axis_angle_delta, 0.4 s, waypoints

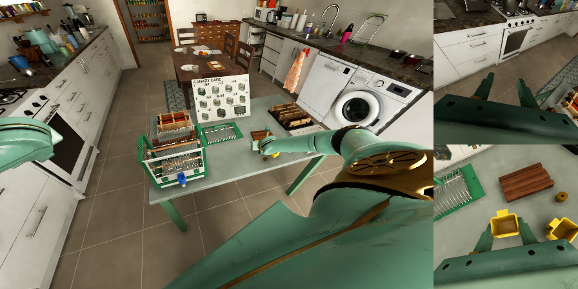R 462 -557 55, 56 -35 -75, -53 -85 0, 48. L 623 257 374, 71 41 -57, 50 -86 1, 50. Base. Head -33 47. Camera 103 -43 695, 57 -36 -74, -54 -84 0

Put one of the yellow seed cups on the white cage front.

right position: -6.0 14.5 2.2; rotation: -0.05 -0.04 1.00 6.2; gripper: 3.7
left position: 0.0 0.0 0.0
base: 0.0 0.0 0.0
